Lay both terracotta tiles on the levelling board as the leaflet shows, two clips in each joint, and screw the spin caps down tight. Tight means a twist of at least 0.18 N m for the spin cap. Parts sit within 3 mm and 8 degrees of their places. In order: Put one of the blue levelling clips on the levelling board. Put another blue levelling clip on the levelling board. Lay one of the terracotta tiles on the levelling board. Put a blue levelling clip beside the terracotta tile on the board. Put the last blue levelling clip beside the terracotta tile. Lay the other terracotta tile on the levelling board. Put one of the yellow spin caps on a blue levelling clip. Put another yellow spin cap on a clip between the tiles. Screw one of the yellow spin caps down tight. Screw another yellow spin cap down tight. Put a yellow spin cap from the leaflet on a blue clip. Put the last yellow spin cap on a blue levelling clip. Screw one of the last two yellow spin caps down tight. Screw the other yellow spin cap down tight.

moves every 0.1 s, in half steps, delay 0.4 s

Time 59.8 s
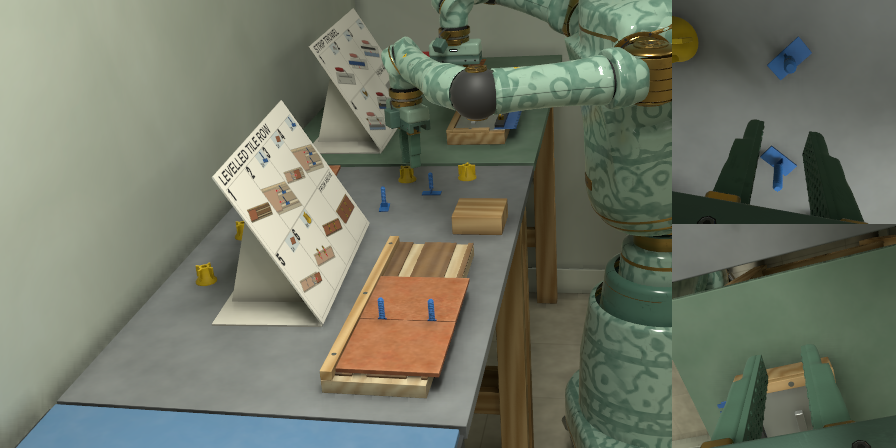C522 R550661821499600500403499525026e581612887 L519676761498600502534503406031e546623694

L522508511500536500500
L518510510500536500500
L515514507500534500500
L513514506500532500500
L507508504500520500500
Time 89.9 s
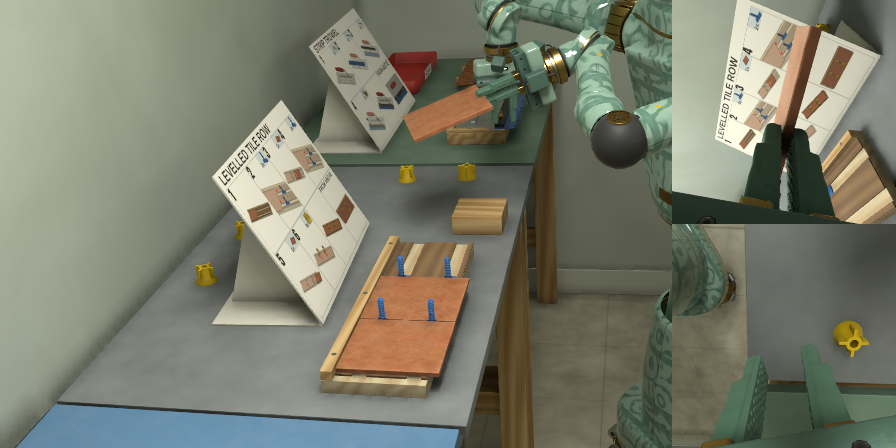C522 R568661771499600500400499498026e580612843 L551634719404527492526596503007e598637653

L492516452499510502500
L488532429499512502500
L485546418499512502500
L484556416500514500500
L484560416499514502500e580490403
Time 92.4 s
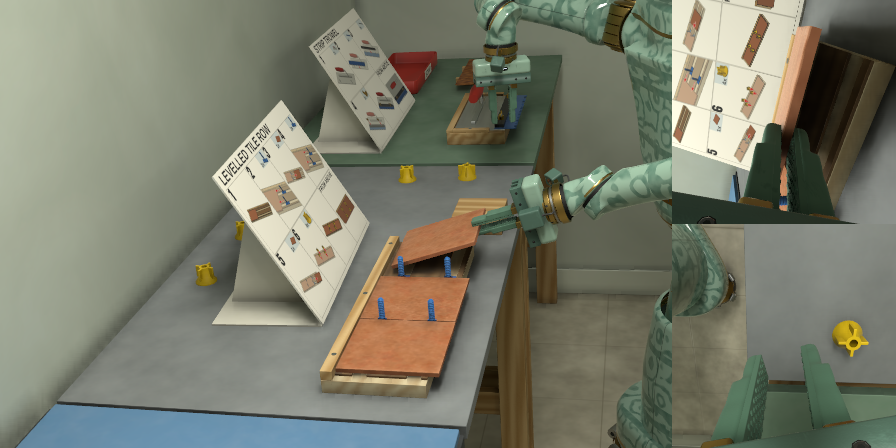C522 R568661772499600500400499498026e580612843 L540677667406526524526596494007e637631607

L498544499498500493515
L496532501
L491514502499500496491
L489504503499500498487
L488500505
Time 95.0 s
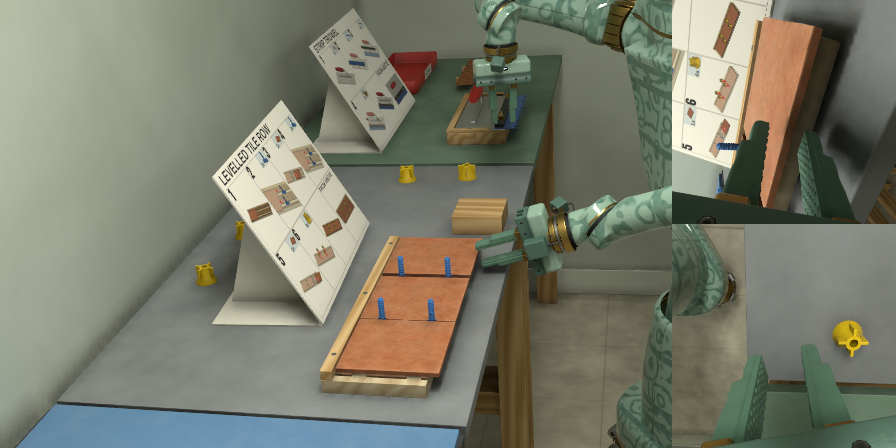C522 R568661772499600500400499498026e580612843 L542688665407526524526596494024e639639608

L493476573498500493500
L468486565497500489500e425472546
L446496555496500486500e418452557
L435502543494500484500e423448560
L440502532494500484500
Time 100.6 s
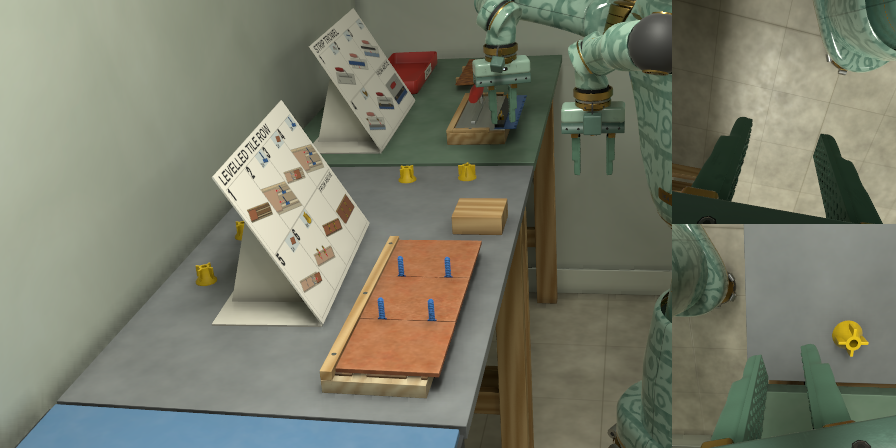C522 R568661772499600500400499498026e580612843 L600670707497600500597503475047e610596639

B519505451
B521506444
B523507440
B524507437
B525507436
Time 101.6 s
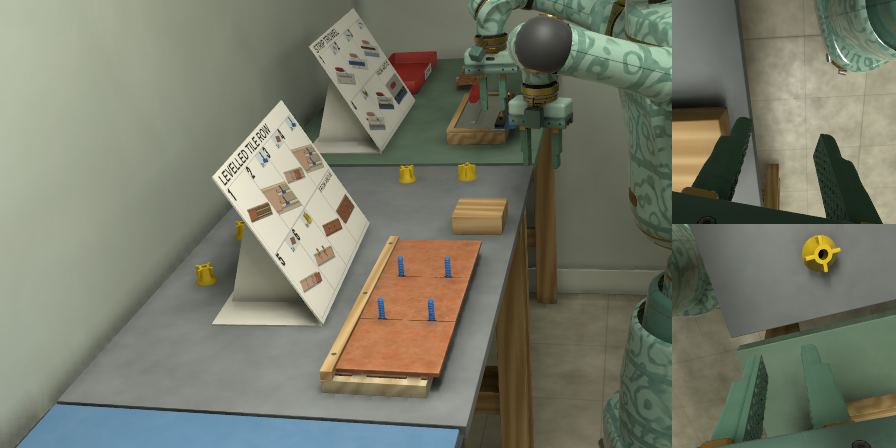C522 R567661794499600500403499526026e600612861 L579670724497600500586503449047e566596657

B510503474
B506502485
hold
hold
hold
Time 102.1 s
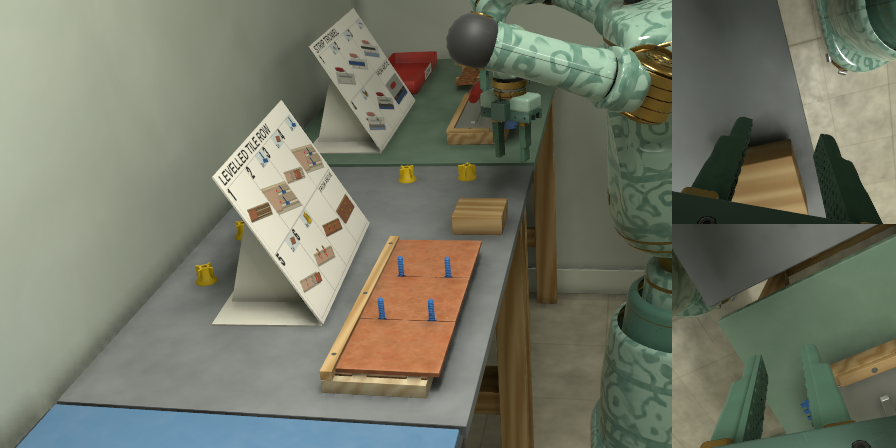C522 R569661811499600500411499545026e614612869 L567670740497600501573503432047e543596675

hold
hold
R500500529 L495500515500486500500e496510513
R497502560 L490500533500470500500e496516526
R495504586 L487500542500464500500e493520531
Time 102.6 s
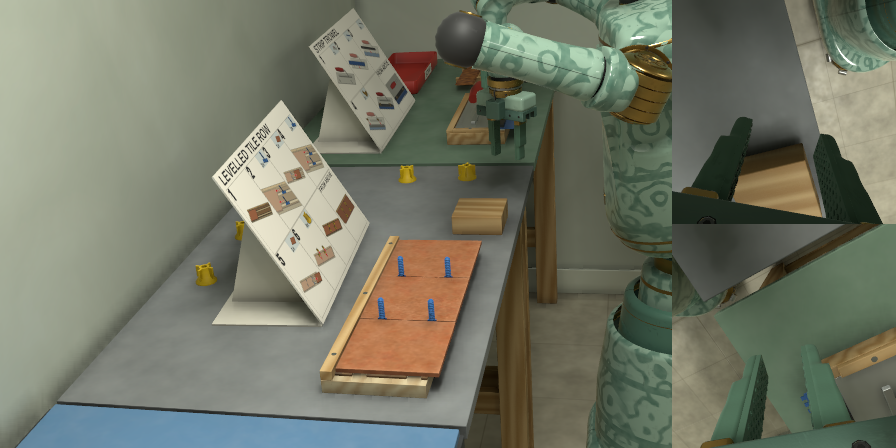C522 R570661813499600500412499548026e616612870 L566670742497600501572503430047e540596678

R495504601 L485500542500466500500e495518532
R493504605 L486502540500466500500e497510530
R493504605 L485500542502464501500
R493504605 L483502543502464501500
R495502599 L483502543499464502500
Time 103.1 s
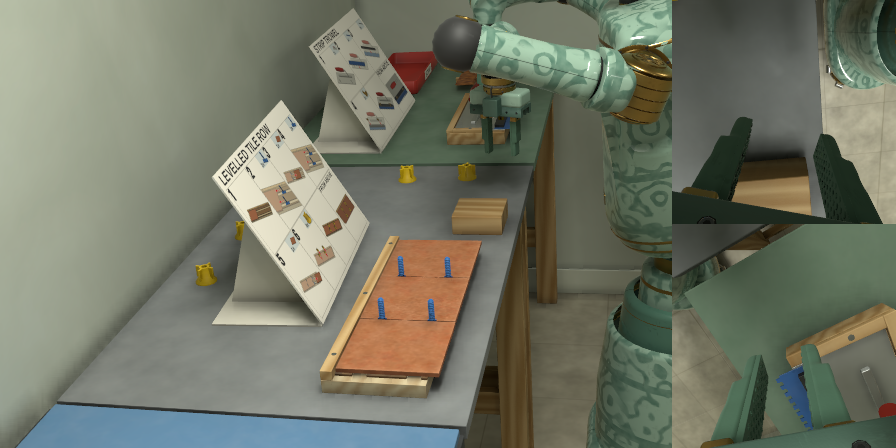C522 R569662827499600500412499548026e624614872 L564671749497600500584502446047e539598682

R497502580 L485504543499464502500
R497502558 L484504545502466501500
R497500530 L483506543502466501500
L483508541502464501500
L485508542502464501500
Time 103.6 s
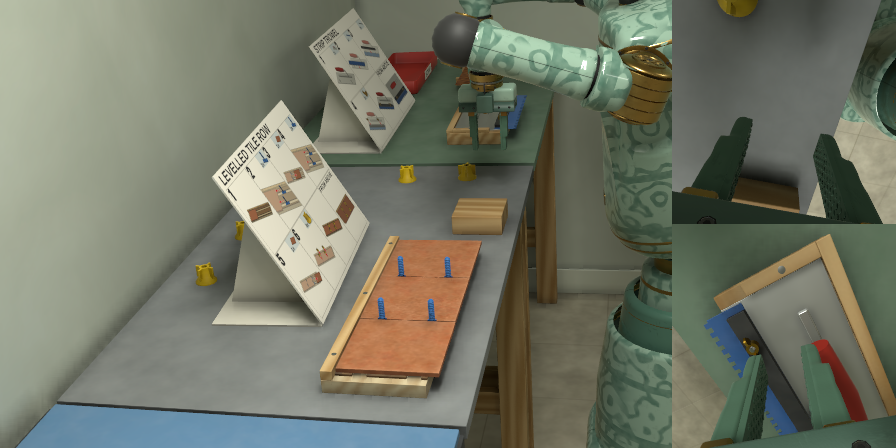C522 R567663852499600499412499548026e636617875 L559671759497600499596502474047e540599692

L485510542502466501500e514496538
L483512541500466500500e514500538
L484514539500464500500e512508537
L485520535501464502500e512510537
L488522534501466502500
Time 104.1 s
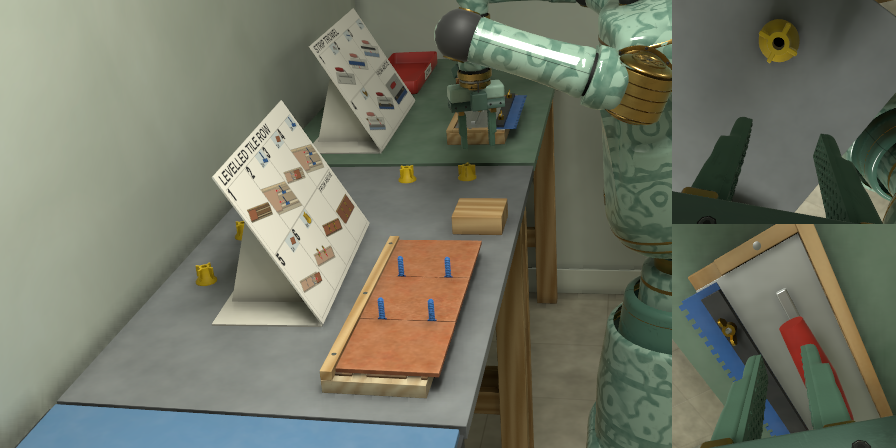C522 R566663860499600500412499548026e637617875 L555674772498600499599502510047e542599702

R502500499 L491524529502468501500
L493524523502472501500
L494514513502482501500
L499504504
hold
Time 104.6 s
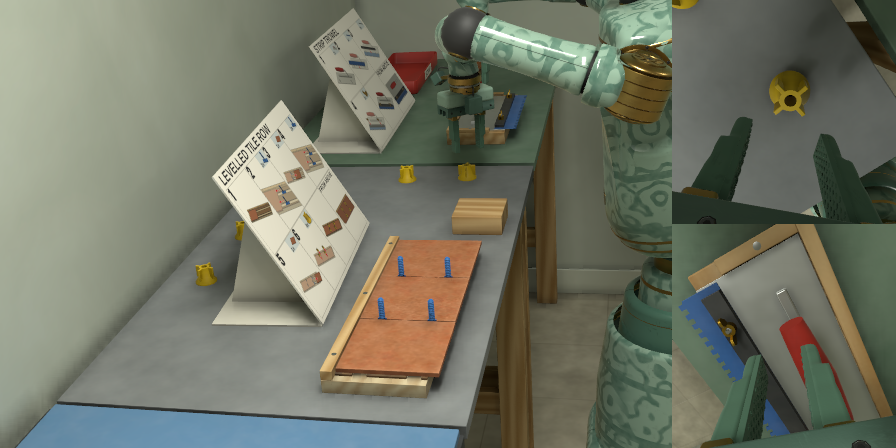C522 R566664860499600500412499548026e637617875 L550679782498600498591503541047e546601713

hold
L502520501500498500500
L504540501
L502546501498498499500e500524513
L502538501
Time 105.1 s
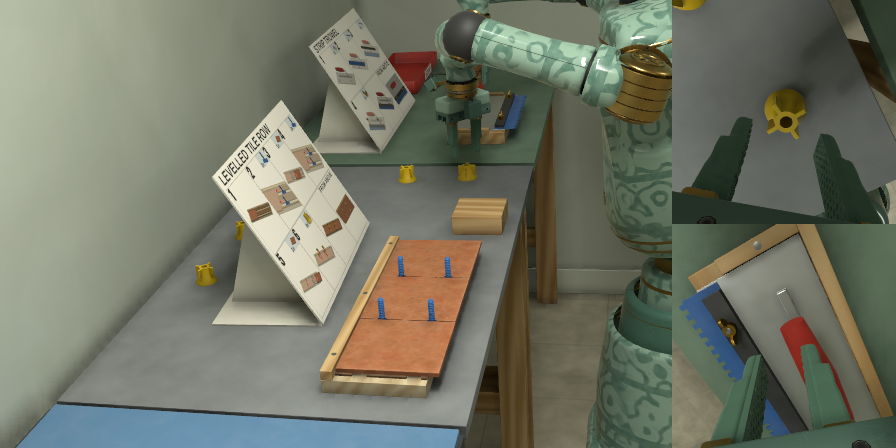C522 R567664860499600500412499548026e637617875 L549682784498600498586502551047e546603716

L502522501
hold
hold
L501498498502500501469
hold
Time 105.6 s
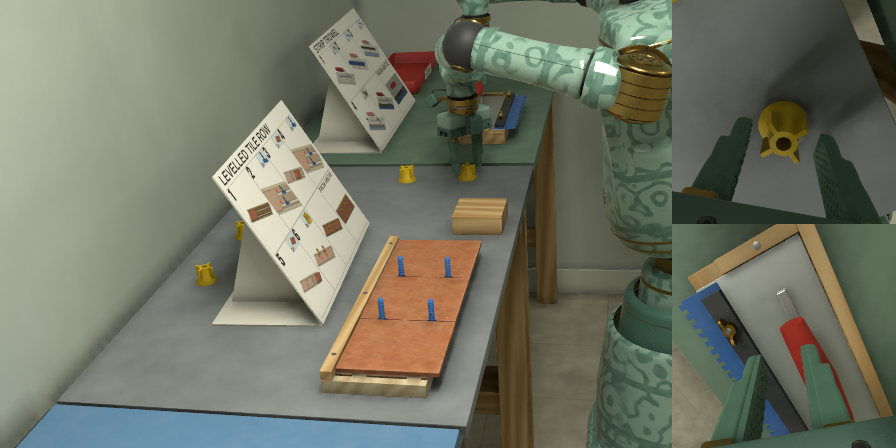C522 R567664860499600500412499548026e637617875 L550691785499600497585502552047e546608718

hold
hold
hold
hold
R514492475500496500520 L499476496
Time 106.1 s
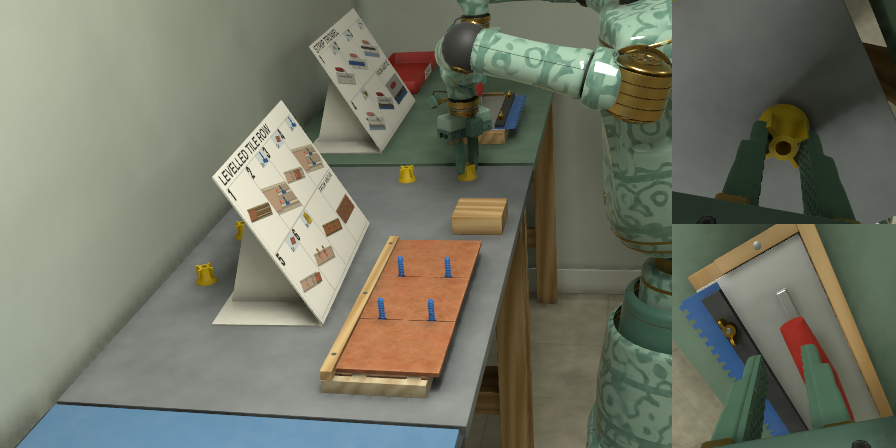C522 R567664860499600500412499548026e637617875 L550691785498600498585502552024e546609718

R526486447500492500500 L499452483500498500500
R526484422500490500500 L498448451500494500500
R514484406500488500500 L495456421498490499500e485448431
R495488398500486500500 L490462403498490499500e484448414
R481494398500486500500 L490464397498490499500e490452409
R466500400498488499500 L491468397498488499500
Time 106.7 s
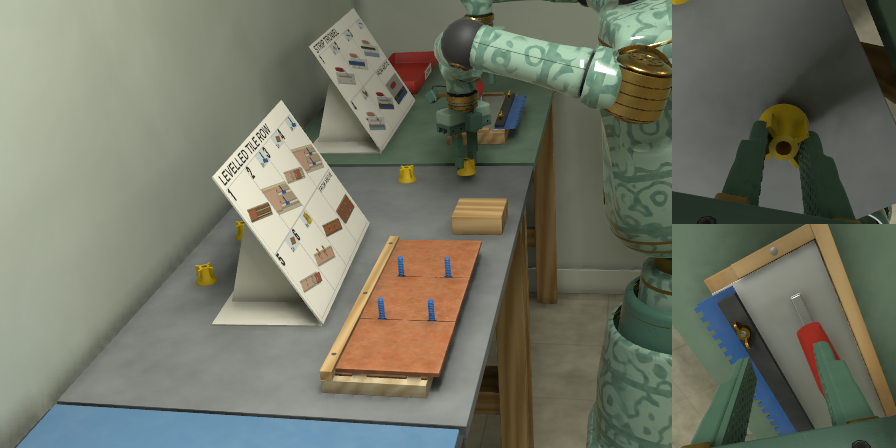C522 R568663856499600500411499546043e638617875 L549688784498600498585502552024e545605715

R454504403498488499500 L491470397498488499500
R442508407498488499500e398482463 L490472395498490499500
R437514412500488500500 L489472392498490499500
R431518418499486502500 L489474392498490499500e519480397
R427522424498486501500 L490474395499490498500e526484393
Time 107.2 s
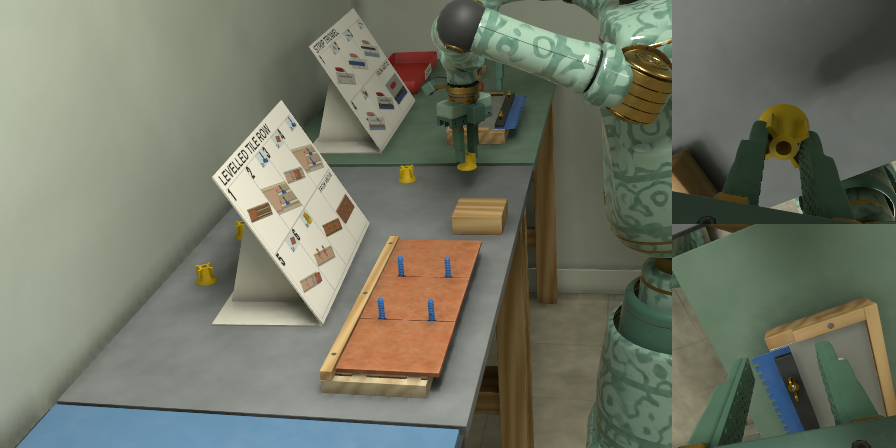C522 R568660831499600501407498535046e625613873 L548677762498600498580503560024e542593693

R423528431498488501500 L490476395499488498500
R419532436499488502500 L488478394498488499500
R414536445499488502500 L490480395498490499500
R412538452499488502500 L492482402498490499500e540530401
R413544463499488502500 L493488420498490499500e535534421
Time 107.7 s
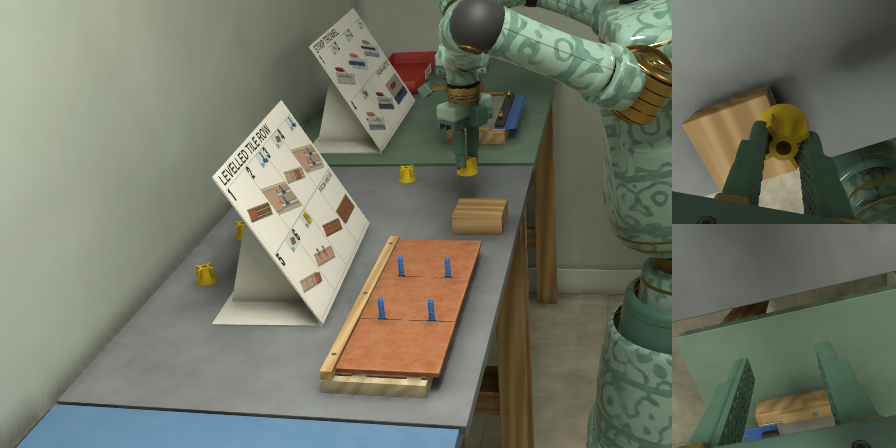C522 R552664808499600501403499524046e599611860 L545670734498600498574503567024e546587664

R417546471499488502500 L495494442e528520448
R432540484499490502500 L497498468496496499500e516506476
R450530491 Le504500493
R473518498501496504500
R490506499
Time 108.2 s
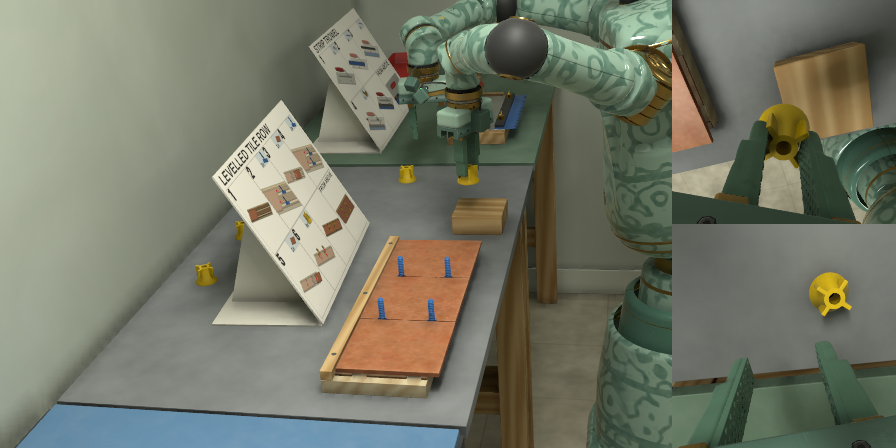C522 R531673793500600500401500514046e580616843 L542664708499600499567502574024e557593636

hold
hold
R499520502500504500500
R499540502498508499500
R500546500
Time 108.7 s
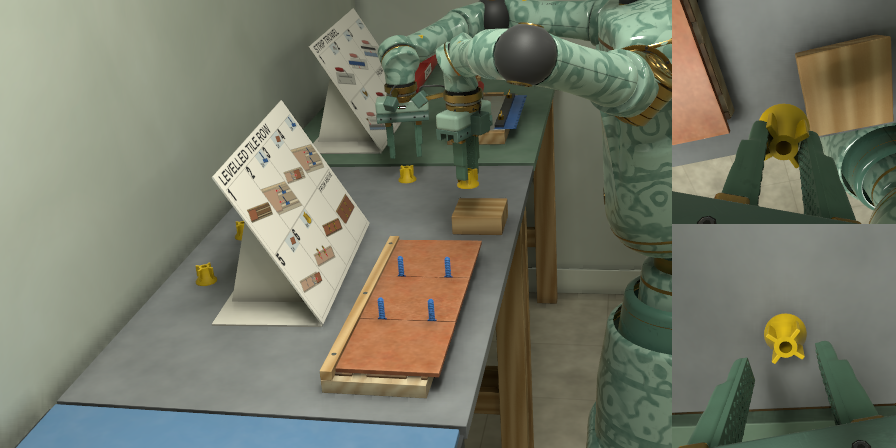C522 R517681790499600500400499507046e574620834 L542664702499600497565503576024e558593633

R502538501500502500500
R502522499
hold
R500500500
R500500500500500500469
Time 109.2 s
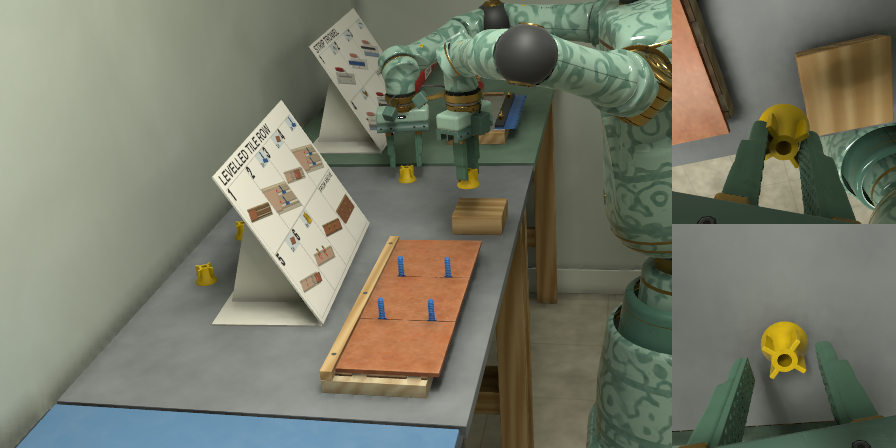C522 R517688790499600499401499511046e574624834 L542664702499600497565503576024e558593633

hold
hold
hold
hold
hold
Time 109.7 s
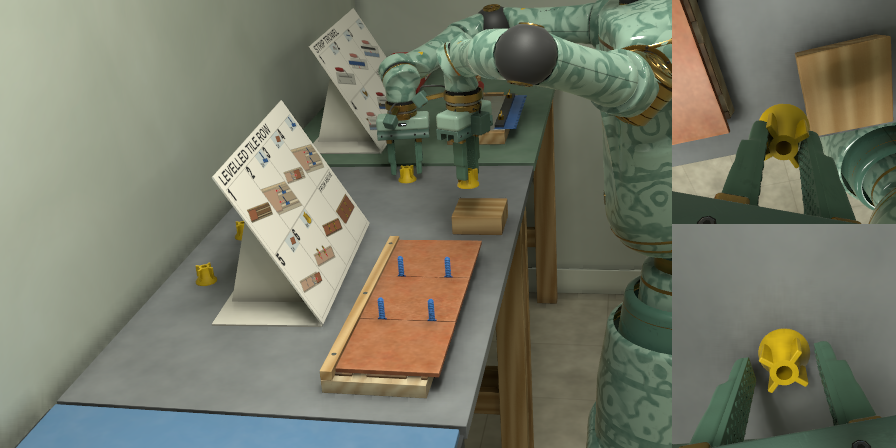C522 R517691790499600500401499511029e574626834 L542664702499600497565503576024e558593633

R502476501500502500500
R502454499500506500500
R504454499500520500500
R506466500500532500500
R507470498500536500500
R507470498500538500500
R507470496500538500500
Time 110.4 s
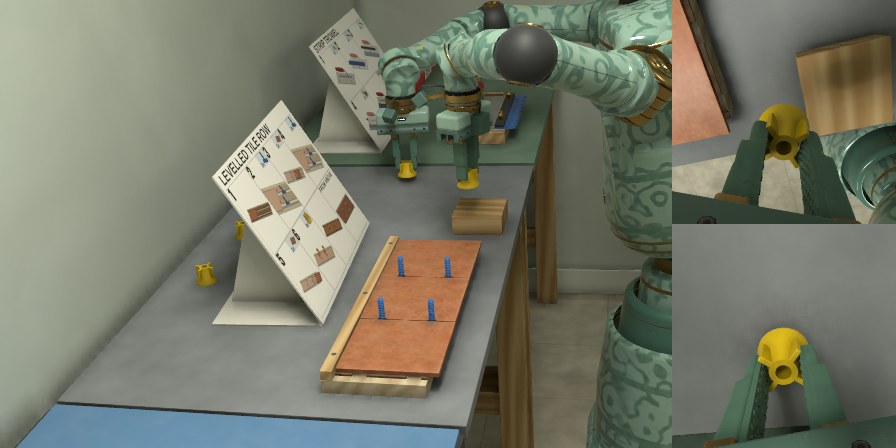C522 R517686790499600500401499513023e574623834 L542664702499600497565503576024e558593633

R507470496500538500500
R506470495500538500500
R505470497500538500500
R507470498500536500500
R509470497500536500500
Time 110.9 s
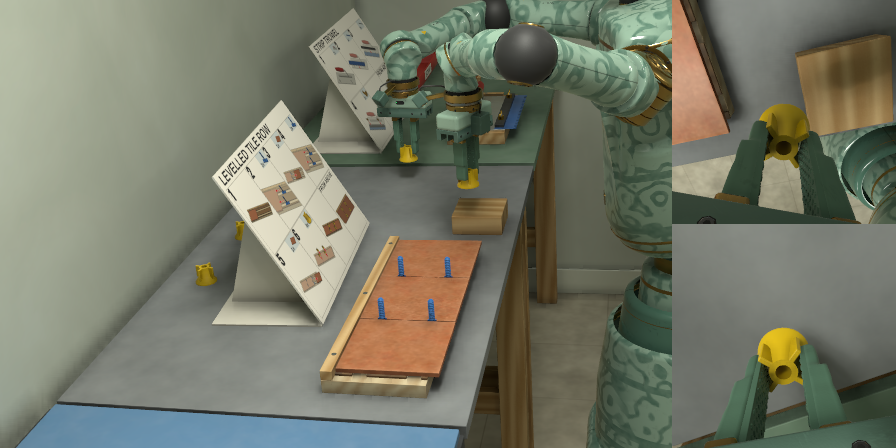C522 R519678789499600500410499544023e575619835 L542664702499600497565503576024e558593633

R509470497501538498500
R507472496501538498500
R507472496500538500500
R509472497500538500500
R509472497500538500500
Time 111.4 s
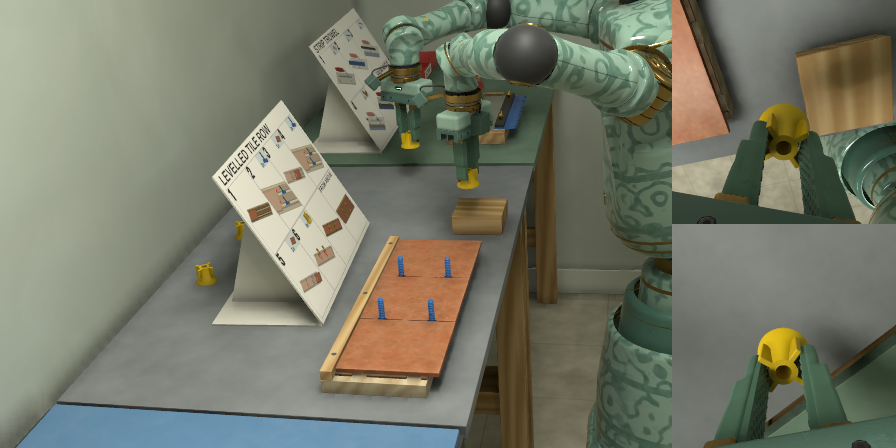C522 R520670788499600500431499572023e576616836 L542664702499600497565503576024e558593633

R509474497500536500500
R509478497500534500500e501500502
R509482497500532500500
R504490499500520500500
hold
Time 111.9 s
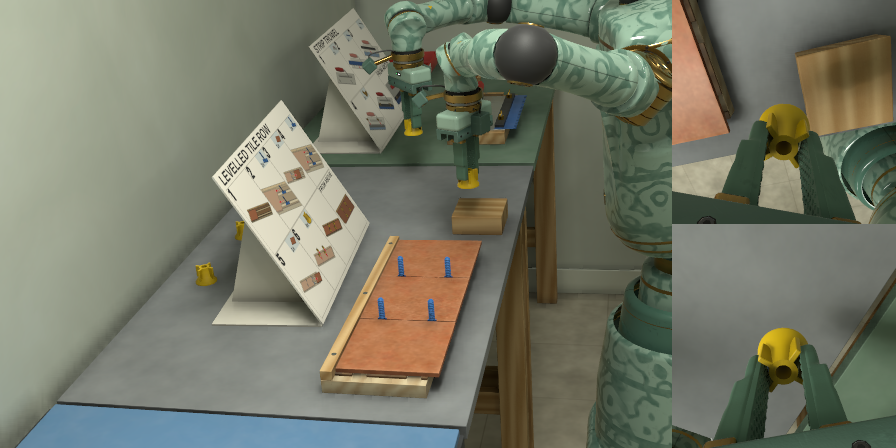C522 R522663787499600501461499592023e576613836 L542664702499600497565503576024e558593633

hold
R502500499
hold
hold
B500503500
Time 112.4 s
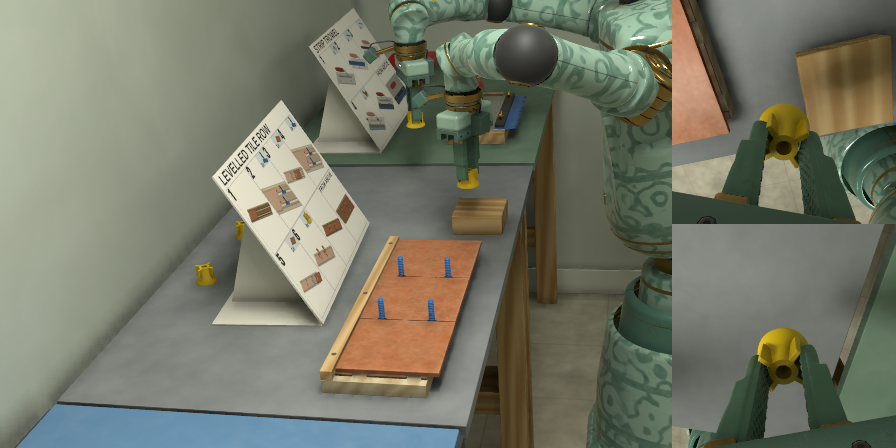C522 R523659787499600501482499598023e576613837 L542664702499600497565503576024e558593633

B499507499
B498513499
B497518500
B496523500
B495528500
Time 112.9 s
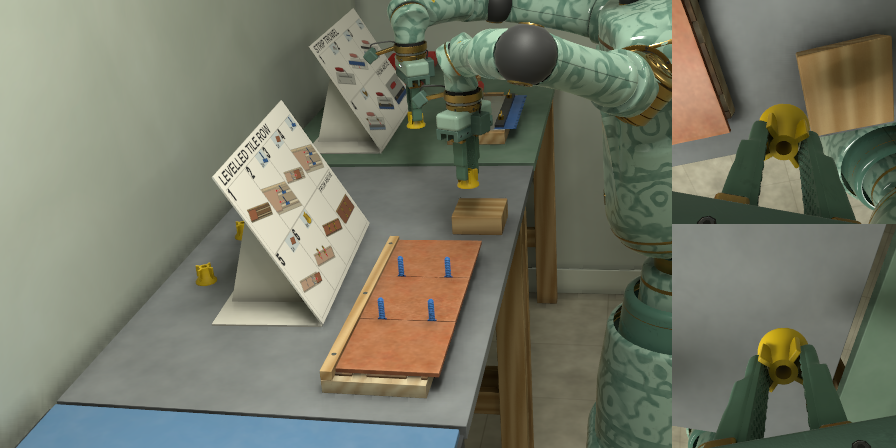C522 R523659786499600500482499598023e576613836 L541664701499600497565503576024e558593633

B494534499
B493538499
B493542500
B492545500
B491548499
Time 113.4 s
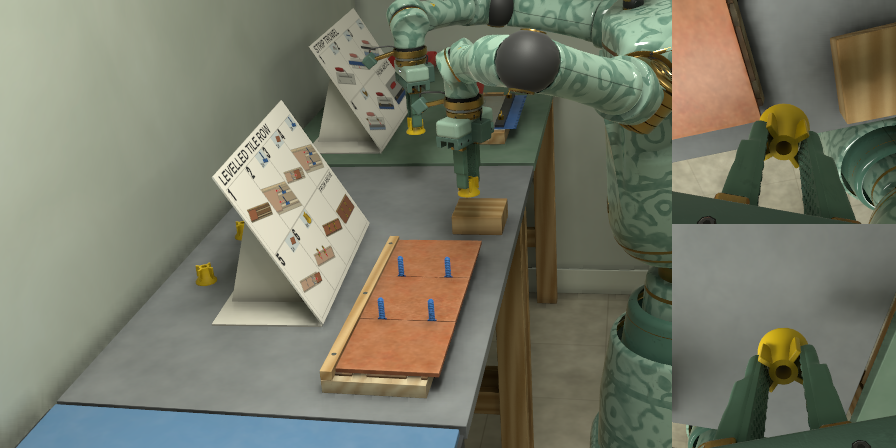C522 R523659776500600500482499598023e576613826 L541664691499600497565503576024e557593622

B491552499
B491554499
B490556499
B490558500
L502498499 B490559500
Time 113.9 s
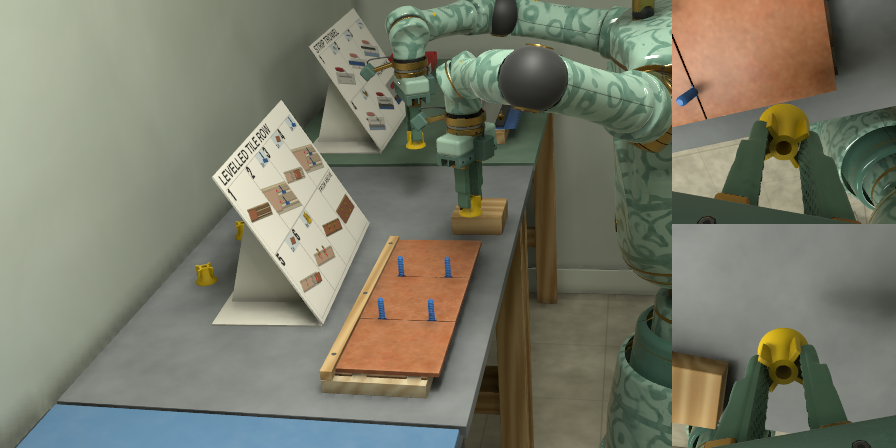C522 R521659751500600501482499598023e574613803 L538664666499600497566503575024e555593600

B490559499
B490558499
B490558499
B490557499
B490555499
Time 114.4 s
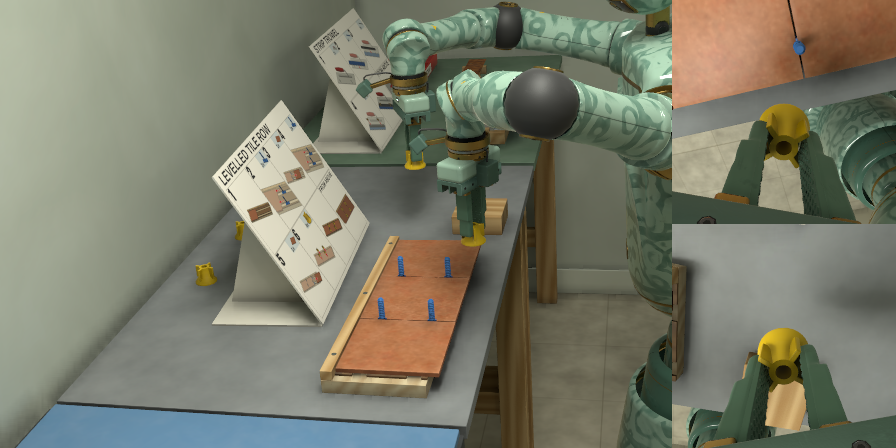C522 R518659720500600501482499598023e571613772 L536664635499600497566503575024e552593569

B490554499
B491551500
B492547500
B492544499
B493540499
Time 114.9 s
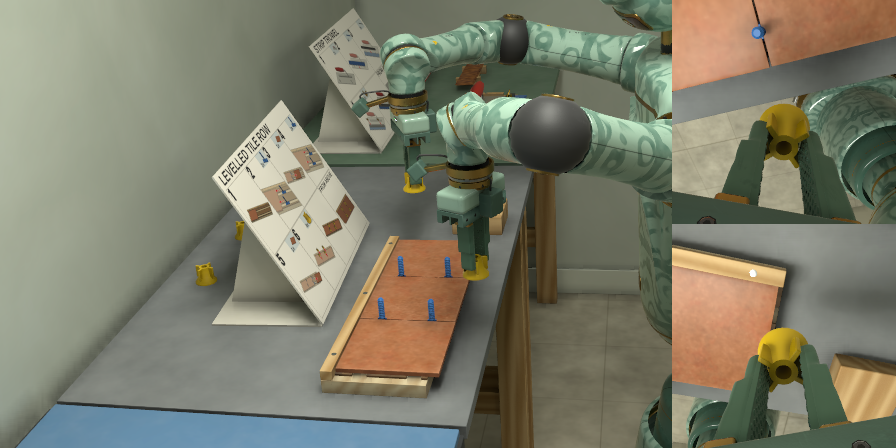C522 R516659689500600501482499598023e569613741 L533664604499600497566503575024e549593538

B494536500
B495532500
B495527499
B496521500
B497516500
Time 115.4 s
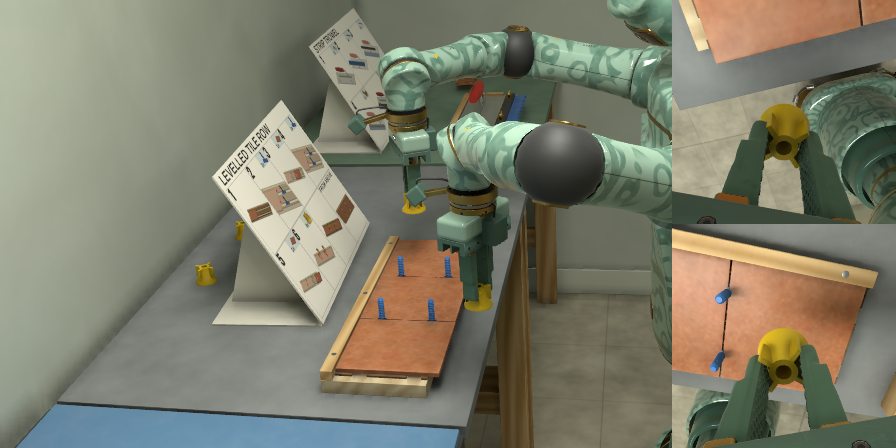C522 R514659667500600501483499598023e567613717 L531664582499600497566502575024e547593514

B498510500
B499505500
hold
hold
hold
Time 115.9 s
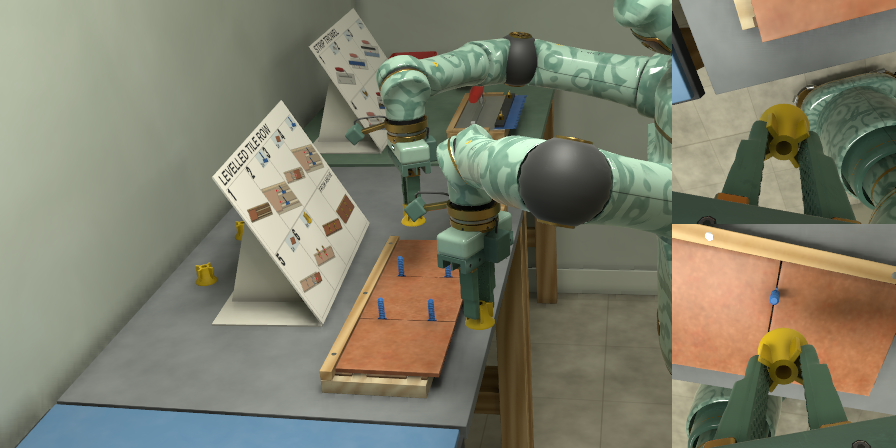C522 R512659653500600501483499598023e566613703 L529664568499600497566502575024e546593500

hold
R502524501 L498498514500484500500e490500512
R501548502 L496498528500468500500e482496526
R501556504500498500500 L495498538500464500500e479490535
R501544504 L493496538500462500500
R502524501 L495496536500462500500
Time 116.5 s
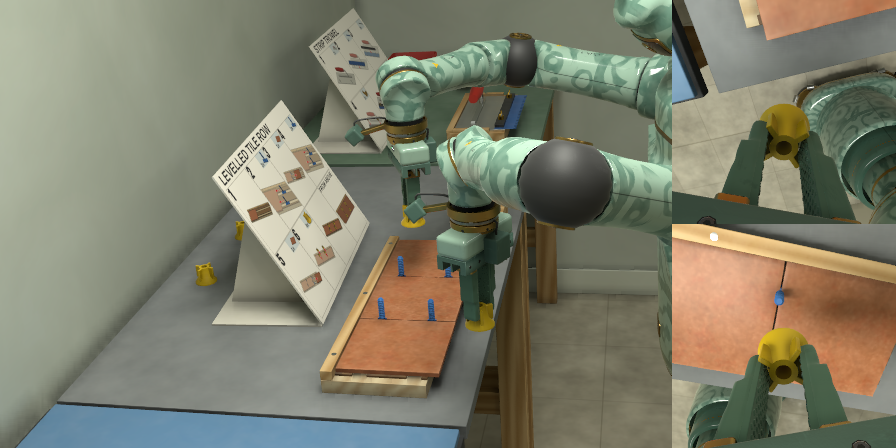C522 R512659653500600501483499598023e566613702 L529664568499600497566503575024e545593499

L495498538502462501500
L492498539501462502500
L492498539499462502500
L494498542500462500500
L494500542502462501500
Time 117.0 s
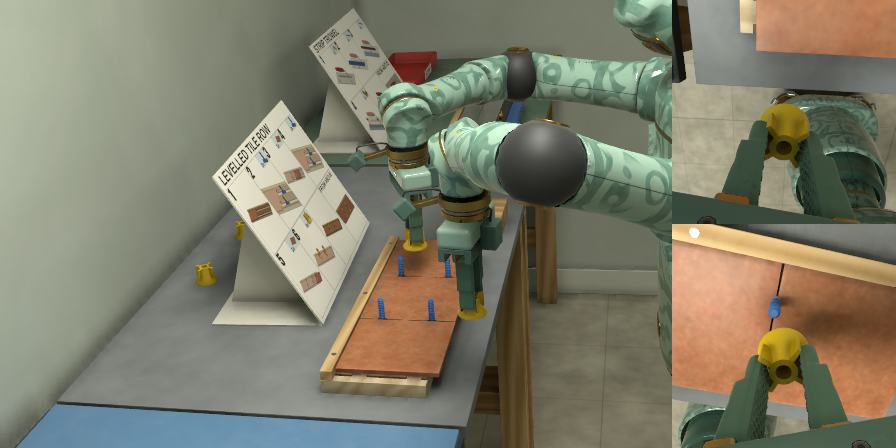C522 R512671653500600501482499598023e566619703 L528663577501600497539503592024e541590508

L494500542502464501500
L494500542500464500500e488496540
L494500542500462500500e489498543
L494502542500462500500
L492502539500462500500
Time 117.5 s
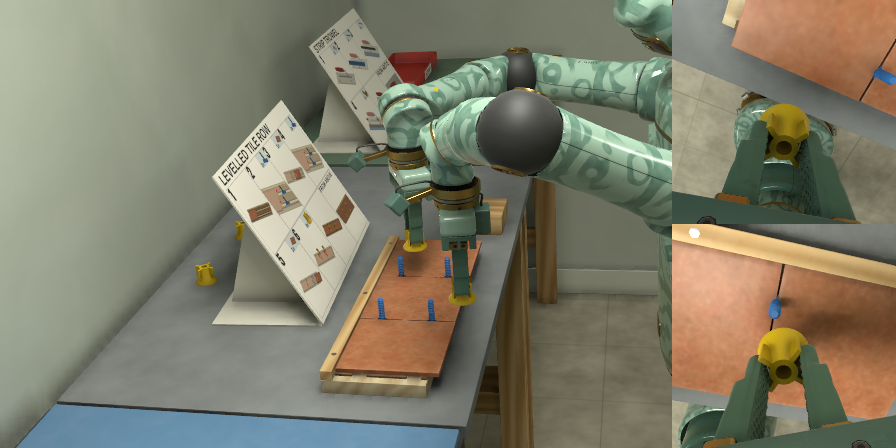C522 R512671653500600501482499598023e566619703 L525663588501600497504503600024e537585520

L492504539501462502500e492500539
L492506539501462502500e489508536
L494508540502462501500
L495508538500464500500
L495510536500464500500e490514534
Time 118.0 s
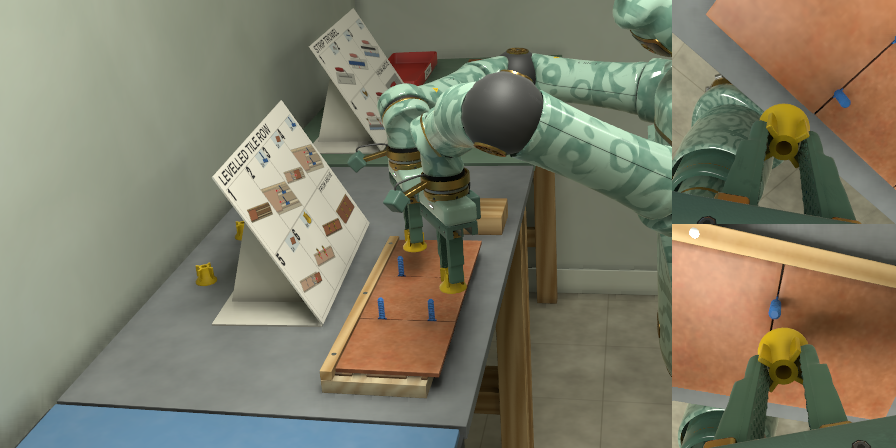C522 R512671653500600501482499598023e566620703 L523664599502600497469503595024e535583533

L494514534500462500500e489518530
L493518531502462501500
L494520527502464501500e495512532
R502498501 L497520522499470502500e491520524
L500512513500482500500
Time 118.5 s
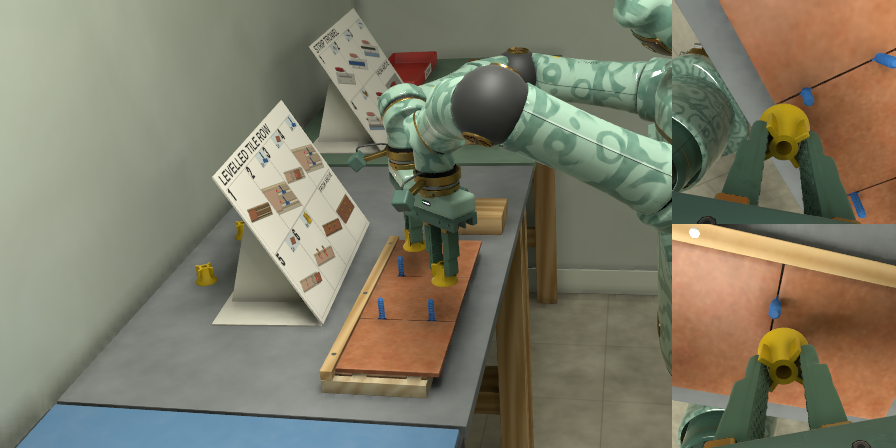C522 R512671654500600501482499598023e566619703 L520666609503600498438503579024e533585543

hold
L500498500
hold
R498500499 L499500498
R485504495 L491504487
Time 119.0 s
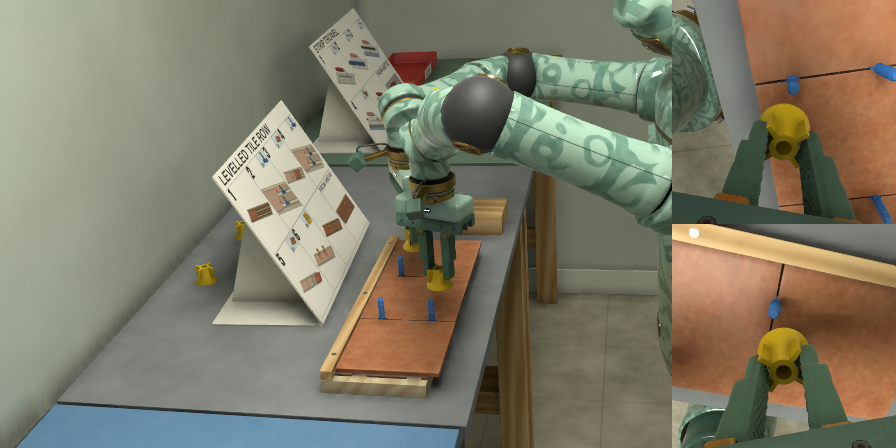C522 R512671654500600501482499598023e566619703 L519671616503600499418503558024e531589550

R471510491 L483510474
R469518491 L481518471
R475524492 L486524479
R487530496 L491530489499498502500
R496532499 L497532497
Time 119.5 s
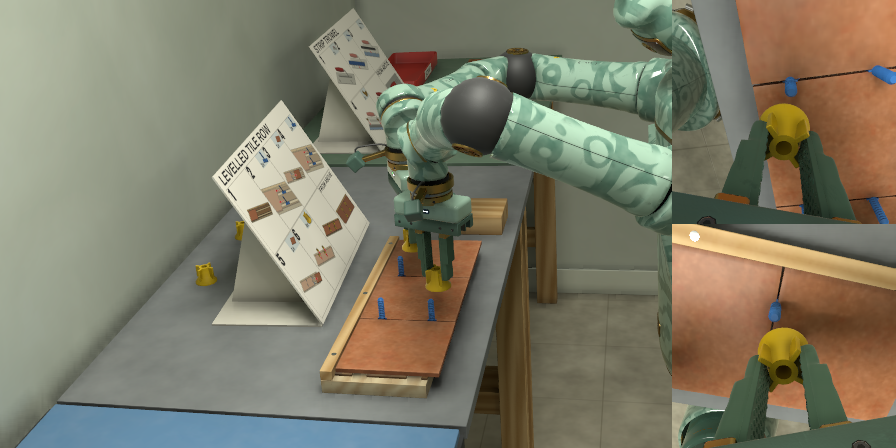C522 R511671653500600501482499598023e565620702 L518672615503600499418503558024e530590549

R502524501 L500524500
R502514501 L502514499
R502506499 L502508499
R501504498 L500506500
R501504498
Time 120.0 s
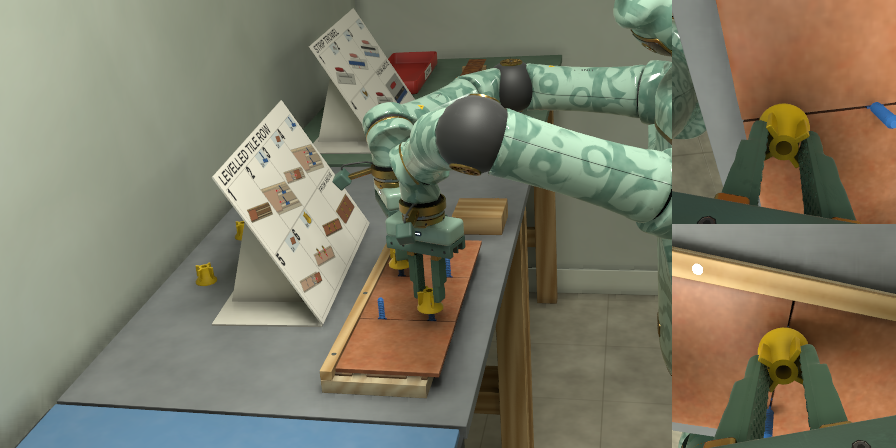C522 R506678652500600501482499598023e562623697 L514679610503600499418503557024e528594546

hold
hold
R501504498500540500500 L500504500500540500500
R501504498500580500500 L500504500500580500500e490526484
R501504498498596499500 L500506500501596498500
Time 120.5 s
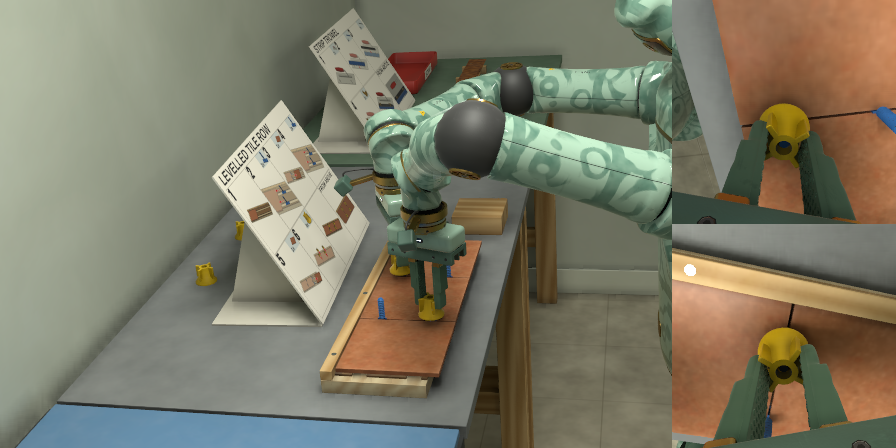C522 R506680652499600501482499598023e562625697 L515681610502600499418503557024e528595546

R501504498498596499500 L500506500501598498500
R501504498498598499500 L500504500502598501500
R501504498500598500500 L501504498502598501500e491532487
R501504498500598500500 L500506500500598500500
R501504498498598499500 L500506500500598500500
